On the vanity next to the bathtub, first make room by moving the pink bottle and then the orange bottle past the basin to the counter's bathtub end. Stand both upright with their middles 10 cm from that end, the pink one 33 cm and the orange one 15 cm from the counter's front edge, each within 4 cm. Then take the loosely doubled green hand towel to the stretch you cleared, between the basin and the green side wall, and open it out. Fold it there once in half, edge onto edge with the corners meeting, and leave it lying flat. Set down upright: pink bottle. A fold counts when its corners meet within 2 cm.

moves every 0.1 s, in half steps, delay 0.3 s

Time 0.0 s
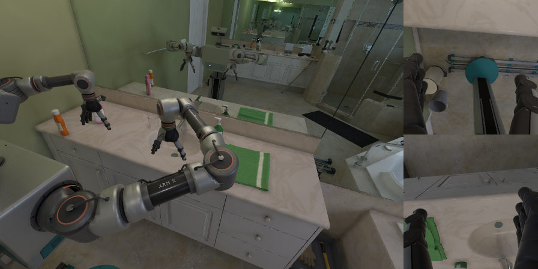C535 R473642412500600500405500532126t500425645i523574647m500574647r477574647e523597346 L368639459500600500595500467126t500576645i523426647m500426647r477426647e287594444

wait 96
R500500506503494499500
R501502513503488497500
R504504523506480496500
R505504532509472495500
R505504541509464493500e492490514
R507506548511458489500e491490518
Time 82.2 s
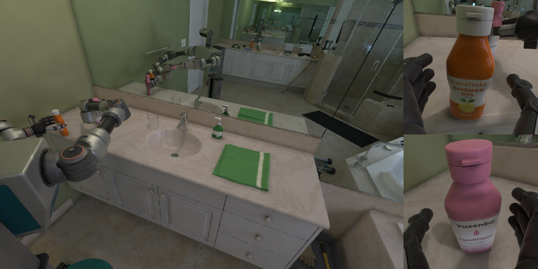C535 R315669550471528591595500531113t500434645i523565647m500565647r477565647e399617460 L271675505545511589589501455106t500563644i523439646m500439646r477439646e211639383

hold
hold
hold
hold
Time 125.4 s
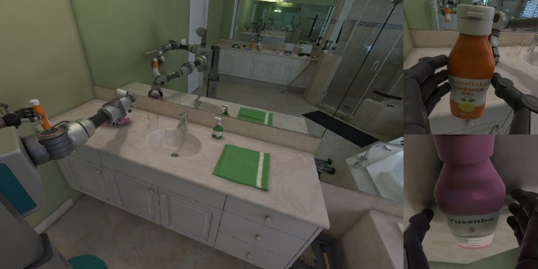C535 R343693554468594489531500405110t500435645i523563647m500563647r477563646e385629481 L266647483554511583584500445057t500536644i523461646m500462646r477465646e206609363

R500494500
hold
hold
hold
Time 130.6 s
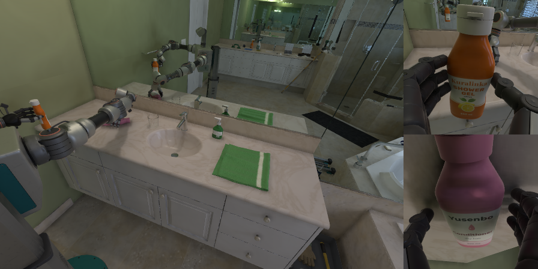C535 R343692554468594490531500405110t500435645i523563647m500563647r477563646e386628481 L266647483554511583584500445057t500536644i523461646m500462646r477465646e206609363

hold
hold
hold
Rt500505500i500496500m500495500r500495500
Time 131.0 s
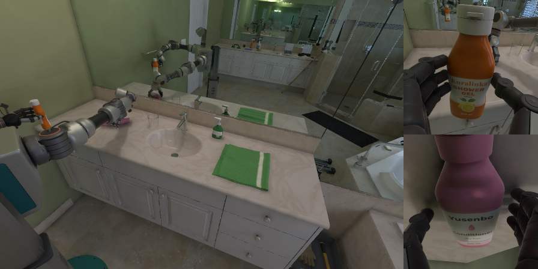C535 R343692554468594490531500405110t500435645i523563647m500563647r477563646e386628481 L266647483554511583584500445057t500536644i523461646m500462646r477465646e206609363

hold
Ri500496500r500495500
Ri500496500m500495500r500495500
Rt500502499i500496500m500495500r500494500
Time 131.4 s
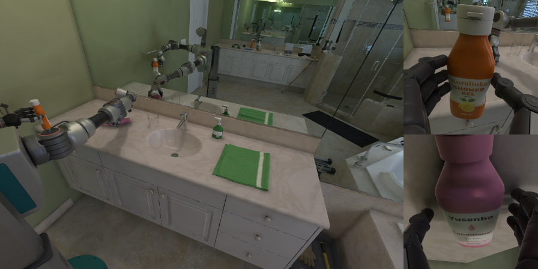C535 R343692554468594490531500405106t500437645i523562647m500561647r477561646e386628481 L266647483554511583584500445057t500536644i523461646m500462646r477465646e206609363

Ri500496500m500495500r500494500
Rt500503500i500496500m500495500r500494500
Rt500503500i500495500m500495500r500494500
Rt500504500i500495500m500495500r500494500
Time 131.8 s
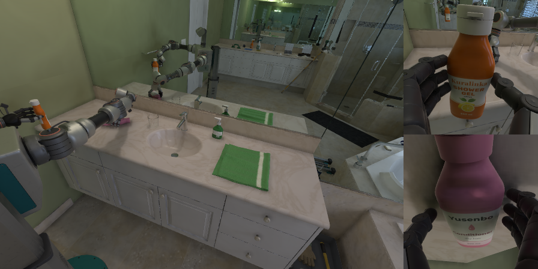C535 R343692554468594490531500405097t500441645i523557647m500555647r477554646e386628481 L266647483554511583584500445057t500536644i523461646m500462646r477465646e206609363

Rt500504500i500495500m500495500r500494500
Rt500505500i500495500m500495500r500495500
Rt500505500i500495500m500495500r500495500
Rt500505500i500495500m500495500r500495500
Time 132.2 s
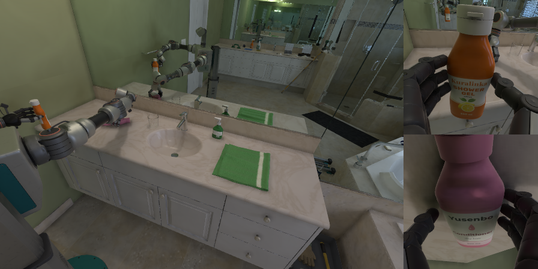C535 R343692554468594490531500405087t500444645i523551647m500549647r477547646e386628481 L266647483554511583584500445057t500536644i523461646m500462646r477465646e206609363

Rt500505500i500495500m500495500r500500501
Rt500505500i500495500m500495500r500501500
Rt500505500i500495500m500499500
Rt500505500i500495500m500501500
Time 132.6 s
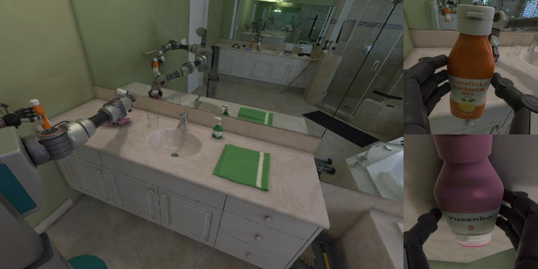C535 R343692554468594490531500405077t500449645i523545647m500544647r477543647e386628481 L266647483554511583584500445057t500536644i523461646m500462646r477465646e206609363

Rt500504500i500495500m500501500
Ri500498500m500497500r500498500
Rt500512500i500494500m500493500r500493500
Rt500520498i500490499m500488499r500489500
